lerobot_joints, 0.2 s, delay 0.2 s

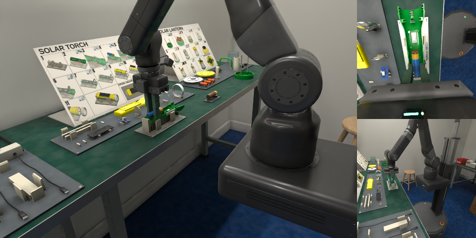R joints -7 35 105 0 39 -79, 464 -15 62, 0 0 -100, -100 7 0, 17. Torso joints 436. Base. Camera -31 561 370, 52 -75 -41, -83 -55 -5
{"j1.pos": -7.3, "j2.pos": 35.4, "j3.pos": 105.2, "j4.pos": -0.2, "j5.pos": 39.5, "j6.pos": -78.5, "grip.pos": 15, "t1.pos": 435.7, "forward.pos": 0.0, "left.pos": 0.0, "turn_left.pos": 0.0}

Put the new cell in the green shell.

{"j1.pos": -7.3, "j2.pos": 36.3, "j3.pos": 105.5, "j4.pos": -0.1, "j5.pos": 38.3, "j6.pos": -78.6, "grip.pos": 0, "t1.pos": 435.3, "forward.pos": -0.1, "left.pos": 0.0, "turn_left.pos": 0.0}
